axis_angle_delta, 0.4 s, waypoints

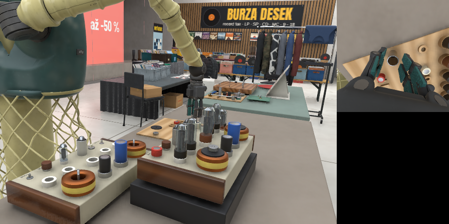R 730 201 64, 0 0 -100, 71 -70 0, 43. Base. Camera 941 -1129 409, -25 94 -25, 96 27 4

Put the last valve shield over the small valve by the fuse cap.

position: 0.0 0.0 -1.7; rotation: -0.06 -1.00 0.06 0.1
base: 0.0 0.0 0.0
